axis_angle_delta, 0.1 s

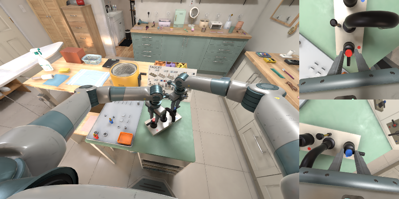R 662 -86 123, 0 0 -100, 72 -70 0, 38. L 531 53 122, 0 1 -100, -61 -79 -1, 38. Base. Head 10 48. Camera 135 14 776, 66 12 -75, 17 -98 0

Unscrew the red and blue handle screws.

right position: 0.0 0.0 0.0; rotation: 0.00 0.00 -1.00 37.0
left position: 0.0 0.0 0.1; rotation: 0.00 0.02 -1.00 36.8
base: 0.0 0.0 0.0
